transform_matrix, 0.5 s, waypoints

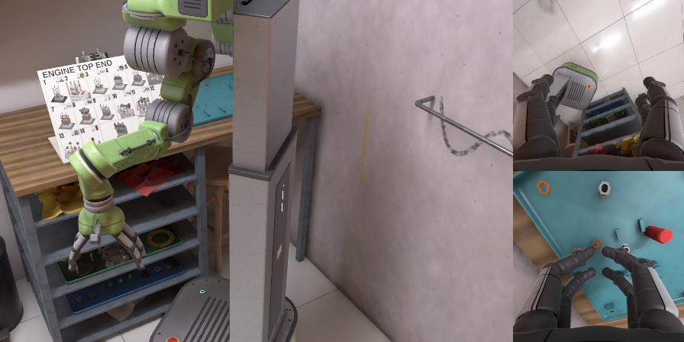R 139 -754 842, 0 0 -100, 87 48 0, 10, tips 18 -13 146, 18 13 147, -18 13 146, -18 -13 146. L 95 468 925, 0 0 -100, 93 37 0, 126, tips 18 74 147, 18 -74 147, -18 -74 147, -18 74 147. Base. Camera -506 1272 1782, 26 -80 -54, -95 -32 2
right matrix: -0.484 0.875 -0.001 0.139 0.875 0.484 -0.001 -0.754 -0.001 -0.002 -1.000 0.842; gripper: 0.010; thumb: 0.018 -0.013 0.146; index: 0.018 0.013 0.147; middle: -0.018 0.013 0.146; ring: -0.018 -0.013 0.146
left matrix: -0.372 0.928 0.003 0.095 0.928 0.372 0.000 0.468 -0.001 0.002 -1.000 0.925; gripper: 0.126; thumb: 0.018 0.074 0.147; index: 0.018 -0.074 0.147; middle: -0.018 -0.074 0.147; ring: -0.018 0.074 0.147
base: 0.000 0.000 0.000

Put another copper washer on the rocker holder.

right matrix: -0.485 0.875 -0.001 0.137 0.875 0.485 -0.001 -0.750 -0.001 -0.001 -1.000 0.828; thumb: 0.018 -0.013 0.147; index: 0.018 0.014 0.147
left matrix: -0.372 0.928 0.002 0.095 0.928 0.372 -0.001 0.468 -0.002 0.001 -1.000 0.925
